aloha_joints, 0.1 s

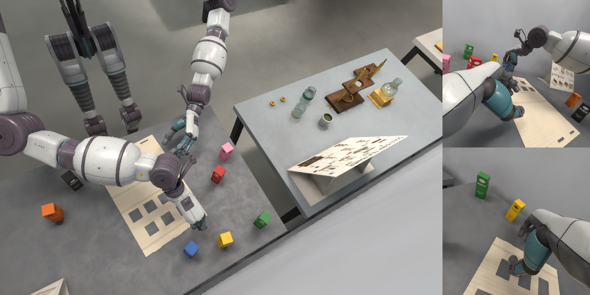R joints 60 14 -64 76 21 -65 52, 790 81 52, 0 4 -100, 99 11 1, 37, tips 23 19 142, 23 97 143, 8 55 93. L joints 12 55 -42 111 22 3 78, 510 127 67, 15 -86 -49, -97 -3 -24, 41, tips 22 -27 153, 30 -89 155, 6 -89 154. Torso joints 550. Base. Camera 978 -81 1049, -34 35 -88, 49 86 15
[0.205, 0.953, -0.728, 1.929, 0.385, 0.059, 1.359, 0.35, 0.022, -0.027, 0.153, 0.030, -0.089, 0.155, 0.006, -0.089, 0.154, 1.043, 0.242, -1.114, 1.333, 0.364, -1.138, 0.911, 0.31, 0.023, 0.019, 0.142, 0.023, 0.097, 0.143, 0.008, 0.055, 0.093, 0.550, 0.000, 0.000, 0.000]

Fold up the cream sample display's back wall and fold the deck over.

[0.274, 0.966, -0.829, 1.901, 0.375, 0.089, 1.362, 0.35, 0.022, -0.027, 0.153, 0.030, -0.089, 0.155, 0.006, -0.089, 0.154, 1.044, 0.226, -1.129, 1.290, 0.349, -1.119, 0.898, 0.31, 0.023, 0.019, 0.142, 0.022, 0.097, 0.143, 0.009, 0.054, 0.093, 0.550, 0.000, 0.000, 0.000]
